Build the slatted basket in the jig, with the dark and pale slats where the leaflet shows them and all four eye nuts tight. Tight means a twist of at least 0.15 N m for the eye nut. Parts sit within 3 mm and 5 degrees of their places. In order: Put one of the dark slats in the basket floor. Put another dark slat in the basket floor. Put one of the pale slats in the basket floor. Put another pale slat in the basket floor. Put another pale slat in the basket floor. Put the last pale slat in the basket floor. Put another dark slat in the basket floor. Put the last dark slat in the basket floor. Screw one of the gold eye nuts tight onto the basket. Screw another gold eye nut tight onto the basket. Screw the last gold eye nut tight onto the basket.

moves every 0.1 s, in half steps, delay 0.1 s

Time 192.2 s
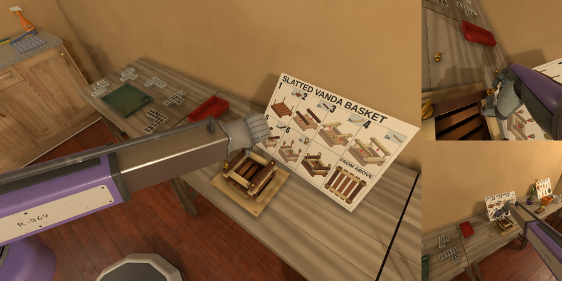C547 R513651379501600500480501598007t518529604i518565605m507537586r491531579l482532570e499597342

R498496503500386503500t500502500i501496500
R498496503500398503500t500503500i501496500
R497496500500428503500t500503500i500496499
R500498500499466504500t500504500i500496499
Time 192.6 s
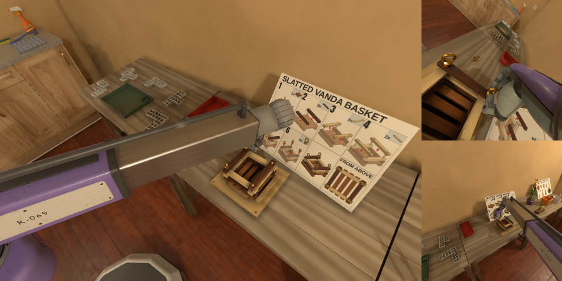C547 R513651380501600501420500560001t518532604i519560604m507537586r491531579l482532570e514597354

R500498500t500504500
Rt500504500i500499500
R498496499500500500500t500504500
Rt500500499i500498499r500500499
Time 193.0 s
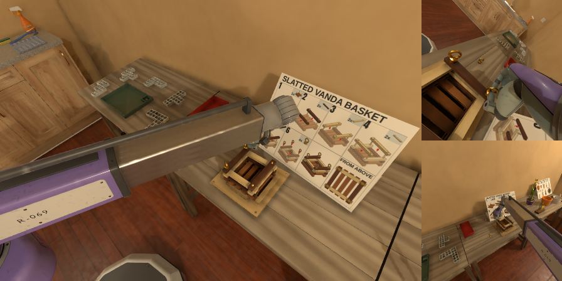C547 R513651380499600501418499558000t518537604i519558604m507537586r491531579l482532570e515597356

R498498499500508500500t500499500i500500501
R498498499498542499500t500500499i500499499
R500498497498576499500t501505498i501496498m500499498r500499497l501500499
R498496496500602500500t500502500i500501500m499500501r500500499l500500501
